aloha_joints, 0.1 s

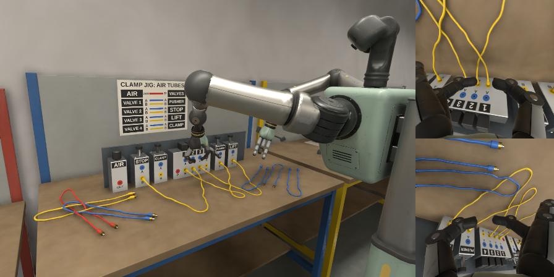R joints 114 25 -118 106 -50 10 41, 545 -30 154, 15 26 -95, -68 73 10, 24, tips 0 -22 129, 23 100 132, 0 20 130, -23 99 132. L joints 111 51 -120 94 -59 10 38, 619 297 140, 23 -18 -96, 14 98 -15, 24, tips 0 22 129, 23 -103 129, 0 -20 131, -23 -102 130. Torso joints 762. Base. Camera -298 869 527, 80 -54 -25, -55 -83 4
[1.939, 0.884, -2.094, 1.645, -1.024, 0.182, 0.661, 0.19, 0.000, 0.022, 0.129, 0.023, -0.103, 0.129, 0.000, -0.020, 0.131, -0.023, -0.102, 0.130, 1.985, 0.428, -2.058, 1.851, -0.880, 0.167, 0.715, 0.19, 0.000, -0.022, 0.129, 0.023, 0.100, 0.132, 0.000, 0.020, 0.130, -0.023, 0.099, 0.132, 0.762, 0.000, 0.000, 0.000]

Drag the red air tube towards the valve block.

[1.995, 0.932, -2.085, 1.775, -1.091, 0.129, 0.693, 0.19, 0.000, 0.022, 0.129, 0.023, -0.103, 0.128, 0.000, -0.020, 0.131, -0.023, -0.103, 0.129, 1.973, 0.422, -2.052, 1.839, -0.859, 0.165, 0.681, 0.19, 0.000, -0.022, 0.129, 0.023, 0.103, 0.128, 0.000, 0.020, 0.131, -0.023, 0.103, 0.128, 0.762, 0.000, 0.000, 0.000]
